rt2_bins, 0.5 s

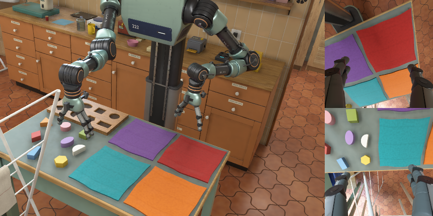R 620 -50 1041, 0 0 -100, 0 100 0, 126, tips 0 -75 146, 12 74 147, -12 74 147. L 250 296 998, 11 0 -99, 42 91 5, 126, tips 0 75 145, 12 -74 147, -12 -74 147. Base. Camera 1459 678 1811, -79 -34 -52, -44 89 9

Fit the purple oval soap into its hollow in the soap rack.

0 121 122 120 127 128 122 52 128 141 128 128 114 128 128 114 128 128 128 128 128 128 128 0 128 128 128 128 128 128 128 128 128 128 128 128
